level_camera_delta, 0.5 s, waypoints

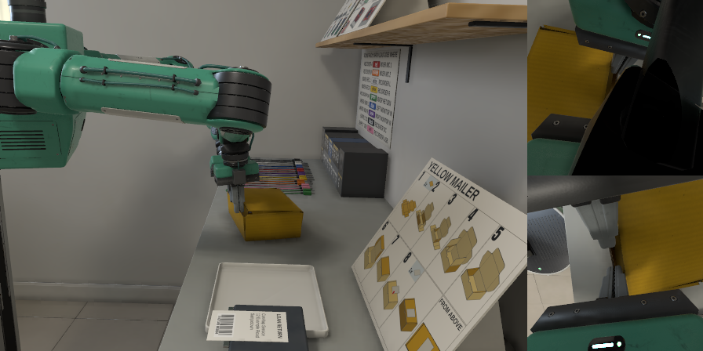R -54 384 1121, 8 100 2, 96 -8 26, 2. L -71 375 1181, 16 79 -59, -97 0 -26, 0. Base. Camera 457, 1 25 97, 100 -3 0

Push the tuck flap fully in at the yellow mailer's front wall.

R500508500500500500498 L512500504500499500500 B500500500
